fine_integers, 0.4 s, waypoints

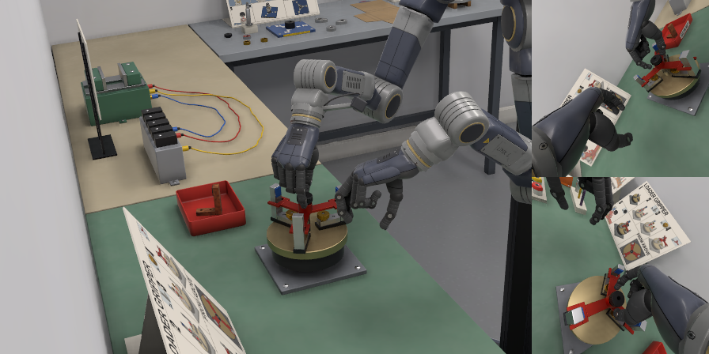R 496 112 1005, 0 0 -100, 64 77 0, 20, tips 6 23 124, 25 70 126, 6 45 70, -10 41 62, -21 41 56. L 430 297 1041, 25 6 -97, -89 42 -20, 46, tips 15 -16 125, 24 -77 125, 6 -77 125, -10 -40 66, -21 -39 59. Base. Camera 785 1346 1673, -15 -88 -44, -97 21 -8
49590,11223,100525,-10666,-29543,55,1955,562,2266,12434,2465,6979,12570,639,4463,7022,-1027,4139,6221,-2132,4076,5642,43036,29668,104072,-15678,24345,-1213,4637,1496,-1594,12453,2355,-7721,12525,650,-7741,12508,-962,-4038,6569,-2105,-3931,5940,0,0,0

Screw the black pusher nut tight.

49606,11214,100521,-10671,-29542,53,0,411,3881,12332,2733,5361,12313,639,4460,6940,-1035,4135,6183,-2126,4081,5599,43042,29661,104074,-15674,24344,-1204,4686,1509,-1656,12453,2331,-7786,12572,603,-7700,12509,-969,-4090,6519,-2112,-3933,5919,0,-6,-3
